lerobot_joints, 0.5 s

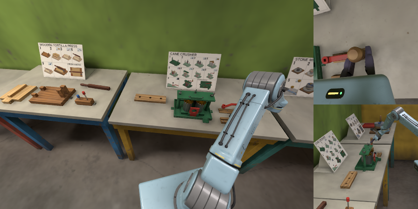R joints 48 54 -24 84 -72 -52 -99, 469 -577 108, 70 -25 -67, -33 -94 1, 23. Torso joints 506. Base. Camera 19 166 696, 69 -16 -71, -22 -97 0
{"j1.pos": 48.3, "j2.pos": 53.8, "j3.pos": -24.2, "j4.pos": 84.1, "j5.pos": -71.8, "j6.pos": -52.1, "j7.pos": -98.6, "grip.pos": 32, "t1.pos": 506.1, "forward.pos": 0.0, "left.pos": 0.0, "turn_left.pos": 0.0}

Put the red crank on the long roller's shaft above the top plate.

{"j1.pos": 43.0, "j2.pos": 43.1, "j3.pos": -27.3, "j4.pos": 86.6, "j5.pos": -81.8, "j6.pos": -53.2, "j7.pos": -86.4, "grip.pos": 0, "t1.pos": 506.2, "forward.pos": 0.0, "left.pos": 0.0, "turn_left.pos": 0.0}
